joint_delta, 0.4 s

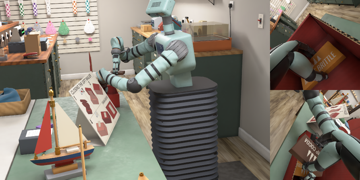R joints 50 53 -26 134 108 -99 36, 396 -105 189, 0 0 -100, 35 94 0, 50, tips 12 8 105, 18 71 105, 3 71 105. L joints 62 12 -51 76 89 -77 -10, 484 -110 20, 0 0 -100, 1 100 0, 50, tips 14 -8 104, 18 -71 105, 3 -71 106. Torso joints 232. Base. Camera 664 2086 664, -16 -95 -26, -98 18 -4

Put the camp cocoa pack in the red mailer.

R500500500500500500500485t501529494i500483498m500488498 L503500501500502499501501t500502500i500499500m500499500 B500500500
